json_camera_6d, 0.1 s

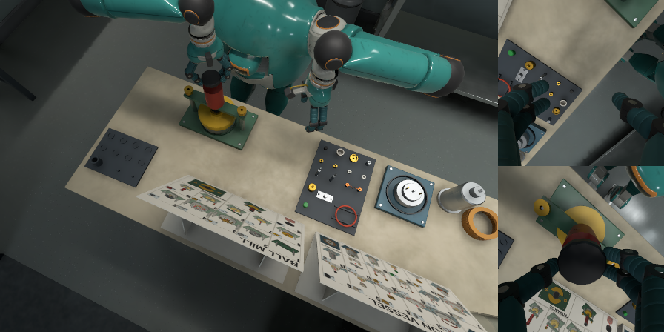R -109 -249 798, -1 34 94, 95 -30 11, 47, tips 0 -32 145, 12 33 146, -12 31 147. L 163 -147 771, 0 34 94, -19 -93 33, 73, tips 0 46 145, 12 -45 146, -12 -45 146. Base. Camera 917, 0 -34 -94
{"right": {"position": [-0.109, -0.249, 0.798], "rotation": [-0.320, -0.892, 0.319, 0.947, -0.299, 0.115], "gripper": 0.047, "thumb": [0.000, -0.032, 0.145], "index": [0.012, 0.033, 0.146], "middle": [-0.012, 0.031, 0.147]}, "left": {"position": [0.163, -0.147, 0.771], "rotation": [-0.982, 0.176, -0.064, -0.187, -0.925, 0.330], "gripper": 0.073, "thumb": [0.000, 0.046, 0.145], "index": [0.012, -0.045, 0.146], "middle": [-0.012, -0.045, 0.146]}, "base": [0.000, 0.000, 0.000]}

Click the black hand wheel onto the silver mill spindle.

{"right": {"position": [-0.109, -0.249, 0.800], "rotation": [-0.320, -0.892, 0.318, 0.947, -0.299, 0.115], "gripper": 0.033, "thumb": [0.000, -0.007, 0.137], "index": [0.012, 0.013, 0.142], "middle": [-0.012, 0.012, 0.142]}, "left": {"position": [0.163, -0.147, 0.771], "rotation": [-0.982, 0.176, -0.064, -0.187, -0.925, 0.330], "gripper": 0.074, "thumb": [0.000, 0.046, 0.145], "index": [0.012, -0.045, 0.146], "middle": [-0.012, -0.046, 0.146]}, "base": [0.000, 0.000, 0.000]}
